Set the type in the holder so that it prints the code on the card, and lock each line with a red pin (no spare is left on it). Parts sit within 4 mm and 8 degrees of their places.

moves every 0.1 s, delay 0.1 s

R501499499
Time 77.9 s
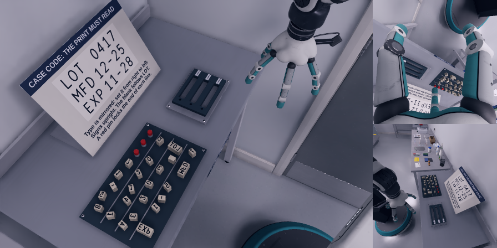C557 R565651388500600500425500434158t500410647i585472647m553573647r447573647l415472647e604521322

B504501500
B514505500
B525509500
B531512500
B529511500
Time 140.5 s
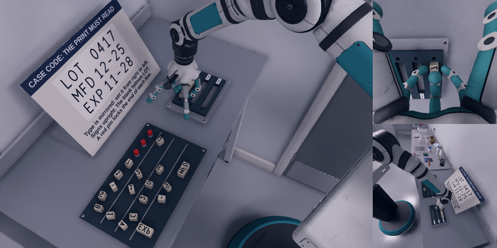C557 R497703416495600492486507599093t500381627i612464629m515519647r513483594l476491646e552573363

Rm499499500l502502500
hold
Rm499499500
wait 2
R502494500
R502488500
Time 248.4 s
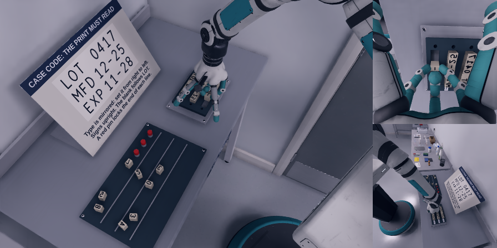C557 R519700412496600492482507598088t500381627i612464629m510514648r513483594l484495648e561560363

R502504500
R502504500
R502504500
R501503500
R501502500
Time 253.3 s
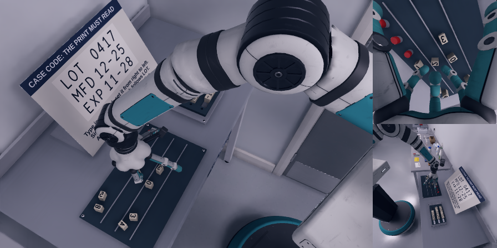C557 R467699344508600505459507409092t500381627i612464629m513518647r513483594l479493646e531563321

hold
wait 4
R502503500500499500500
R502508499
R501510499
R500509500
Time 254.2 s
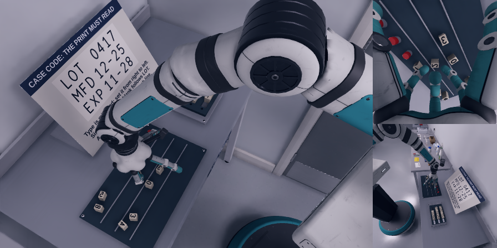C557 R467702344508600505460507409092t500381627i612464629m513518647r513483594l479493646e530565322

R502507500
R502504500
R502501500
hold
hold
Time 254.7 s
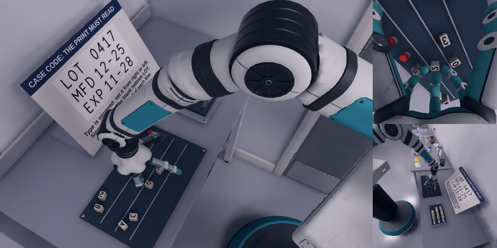C557 R467704344508600505460507409092t500381627i612464629m513518647r513483594l479493646e529567322

R501499500
Rm496495499l505502500
hold
Rm497496500l505502500
hold
Rm498498500l503501500
Rm497497499l504502499
Rm496496499l505503499
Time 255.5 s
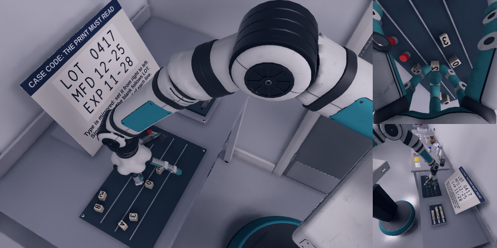C557 R467704344507600505460507409089t500381627i612464629m510514647r513483594l484494647e529567322

Rm496495498l506504498
Rm495495497l506504497
Rm495494495l506504495
hold
hold
hold
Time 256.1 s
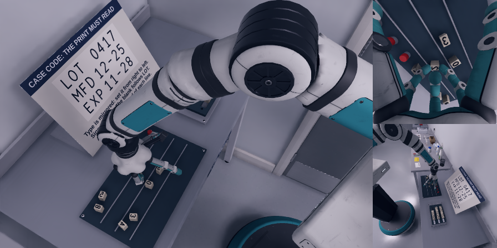C557 R467704344508600505460507409088t500381627i612464629m510512647r513483594l484495646e529567322

R501493500
R502486500
R503480501499502500500
R505477504499505500500
R510479512500513500500
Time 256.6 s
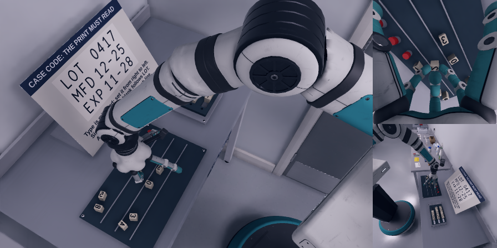C557 R467697344508600504456507410088t500381627i612464629m510512646r513483594l484495646e532562322

R517484519500522500500
R525490529500532500500
R531494536500541500500
R534497540500546500500
R535498541500548499500
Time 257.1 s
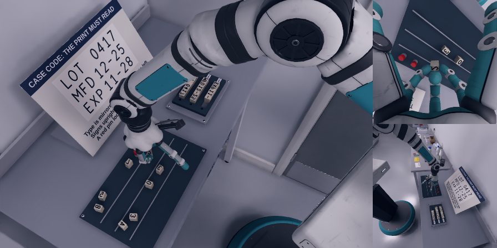C557 R479693358508600499416507446088t500381627i612464629m510512646r513483594l484495646e539556332

R535498542500549499500
R534499543500549500500
R534499542500549500500
R534499542501549500500
R534499542501548500500
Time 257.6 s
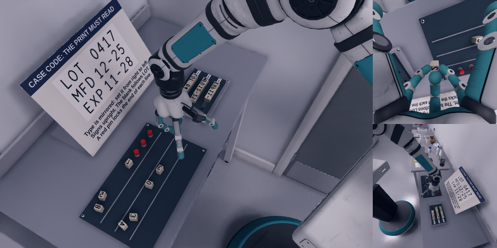C557 R497692380505600492406507534088t500381627i612464629m510512646r513483594l484495646e549554346

R534499541500547500500
R531500539500544500500
R528502536500540500500
R523506530501533500500
R519509524501526500500
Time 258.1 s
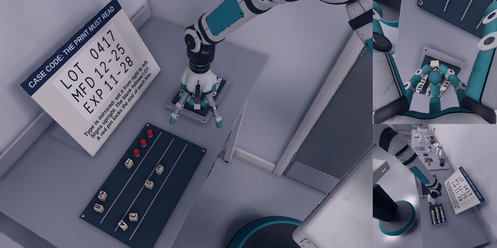C557 R512693401498600491460507592088t500381627i612464629m511512646r513483594l484495646e559555357

R513510516500518500500
R509509511500512500500
R505506506501507500500
R503504502501503500500
R502502500500501500500
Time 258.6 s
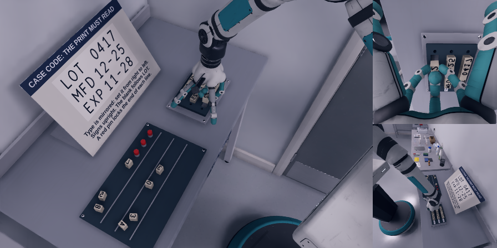C557 R517698408496600493486507599088t500381627i612464629m511512646r513483594l484495646e561558360

R501501500
hold
hold
hold
R501500501500502500500
R502502502500504500500
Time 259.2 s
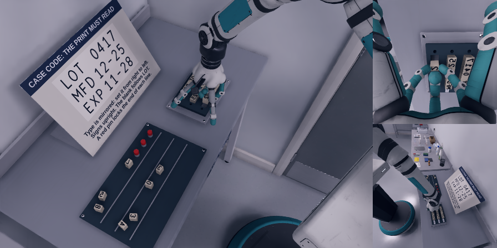C557 R517699408496600493487507599088t500381627i612464629m511512646r513483594l484495646e560559361

R502503502500504500500
R502503501
R502504500
R502505500
R502505500
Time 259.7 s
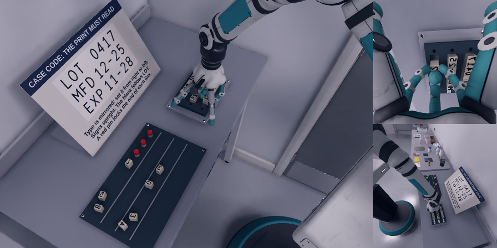C557 R518701409496600493491507599088t500381627i612464629m511512646r513483594l484495646e560560362

R502504500
hold
hold
hold
Rm505507500l492497500
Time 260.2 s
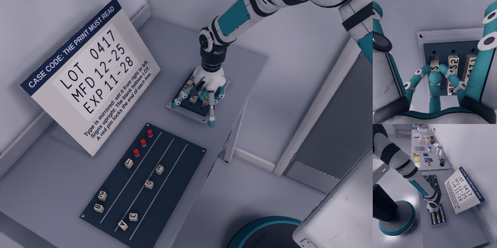C557 R518703409496600493491507599088t500381627i612464629m511512646r513483594l484494646e560561362

hold
Rm505507500l492497500
Rl495499500
Rm501503501l499500500
Rm499502502l502501500
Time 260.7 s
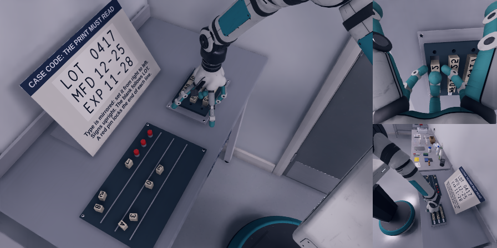C557 R518703409496600493491507599093t500381627i612464629m515518645r513483594l476492646e560561362

Rm498502503
Rm498500502
Rm499500502
Rm500499500
Rm502498499
Rm503498497
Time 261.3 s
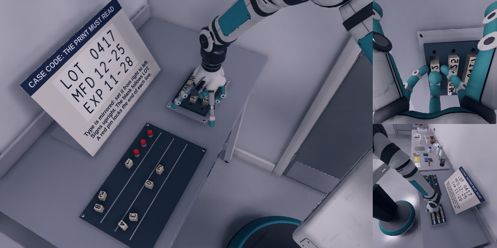C557 R518703409496600493491507599091t500381627i612464629m513517648r513483594l479492646e560561362

Rm502500498
Rm500502500l500500501
R501496500m499502501
R501491500
R500486498
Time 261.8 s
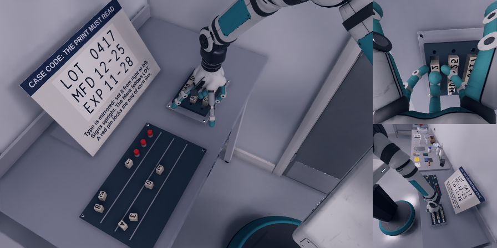C557 R518702409496600493491507599092t500381627i612464629m514518646r513483594l478492647e560560362

R499482496l500501500
R493481491500499500500
R485483481500498500500
R476488469500498500500
R467492458500497500500
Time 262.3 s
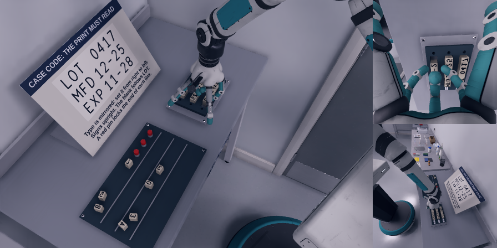C557 R511693401496600493489507599092t500381627i612464629m514518647r513483594l478493647e559554355

R461496451500496500500
R458498447499496500500
R457499446499496501500
R456499446500496501500
R456499445500496501500
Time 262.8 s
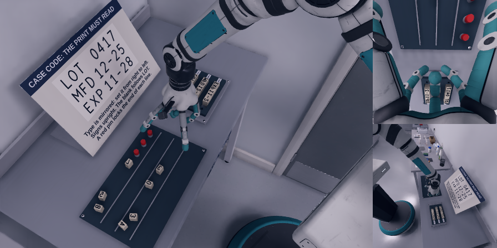C557 R490692376496600493482507598092t500381627i612464629m514518647r513483594l478493647e546553341

R457499445499496500500
R457499446499497500500
R456498447500496501500
R457498447500496501500
R458498447499496501500
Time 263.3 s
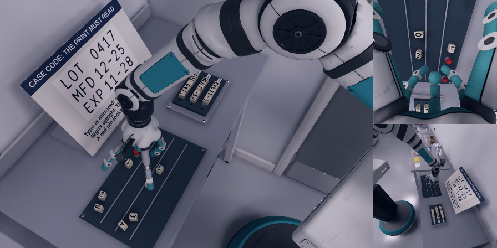C557 R466692347497600493475506597092t500381627i612464629m514518647r513483594l478493647e535558325

R461500449499496501500
R464501453499497501500
R469503460500497501500
R474507468
R481509476499498500500
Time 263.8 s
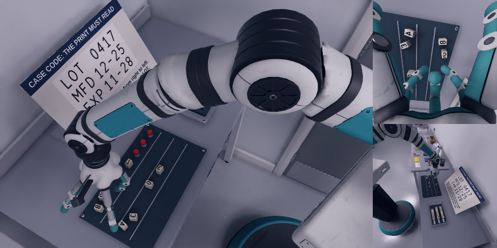C557 R444694321497600492469506595092t500381627i612464629m514518647r513483594l478493647e526569313

R487509483
R492507490
R497505495500500501500
R500503498
R501501499
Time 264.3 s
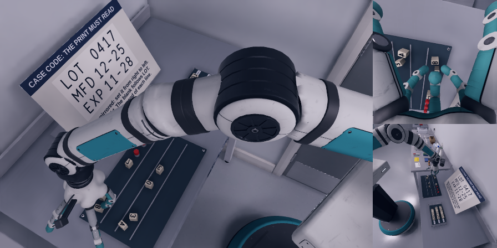C557 R440698316498600492468507595092t500381627i612464629m514518647r513483594l478493647e524575311

hold
R501499500
hold
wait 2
R502503500500499500500
R502508500
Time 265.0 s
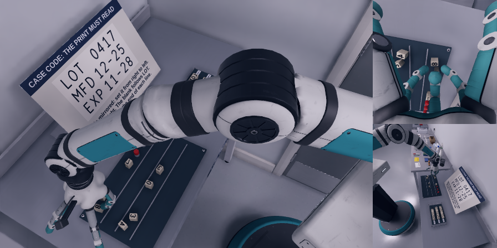C557 R440699316498600492468507594092t500381627i612464629m514518647r513483594l478493647e523576311

R502511501500499500500
R501510501
R501507500
R501503499
hold
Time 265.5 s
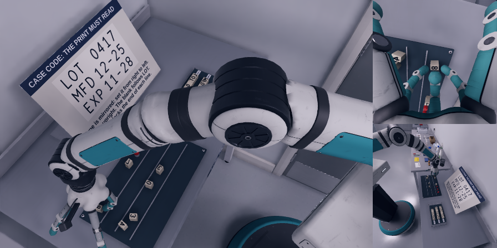C557 R440704316498600492467507594092t500381627i612464629m514518647r513483594l478493647e522580311

R502500500
hold
hold
Rm496495500l506502500
hold
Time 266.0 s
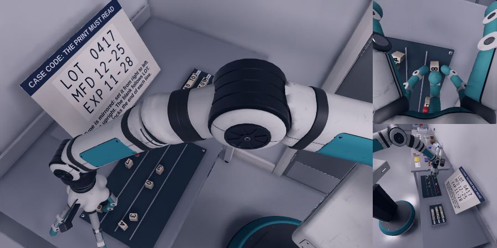C557 R440704316498600492467507594091t500381627i612464629m513517647r513483594l479493647e522580311

hold
hold
Rm498498499l503501499
Rm497498499l505501498
Rm496497498l506501497
Rm495497498l507502497
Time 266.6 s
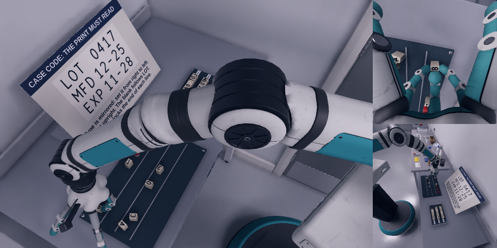C557 R440704316498600492467507594089t500381627i612464629m511514647r513483594l484494647e522580311

Rm494496497l507503497
Rm493496497l507504497
hold
hold
R502492500
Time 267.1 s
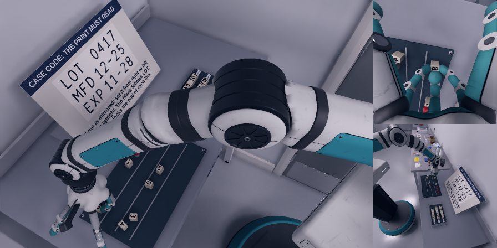C557 R440704316498600492467507594088t500381627i612464629m509514647r513483594l485494647e522580311

R502486500
R503479502
R506477505
R512479513
R521484523500501500500
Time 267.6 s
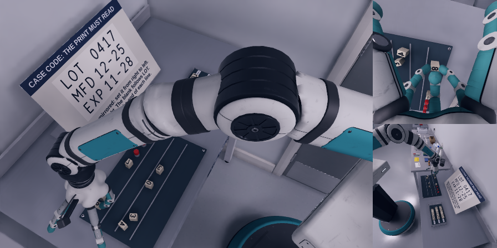C557 R441696318498600492467507594089t500381627i612464629m509515647r513483594l485494647e525572312

R531489535
R539493544500502501500
R542497549
R543498550500502500500
R544498551
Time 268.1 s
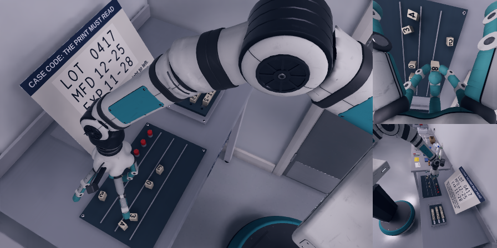C557 R461692342496600491470507595089t500381627i612464629m509515647r513483594l485494647e534559324

R545498551501502500500
R545499552501502500500
R544498552501502500500
R545498552500502500500
R545498551500502500500
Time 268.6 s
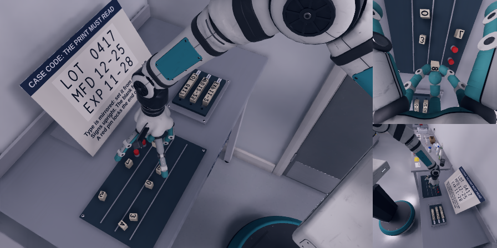C557 R485692370495600492473507596089t500381627i612464629m509515647r513483594l485494647e546553339

R545499550501502500500
R544499549501502500500
R541500546
R537503541501501500500
R531507534501501500500
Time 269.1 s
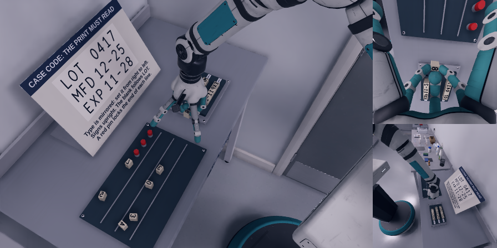C557 R507693395494600492476506597089t500381627i612464629m509515647r513483594l485494647e557552352

R524509527500501500500
R517510519500501500500
R512510513
R507507507
R503505502
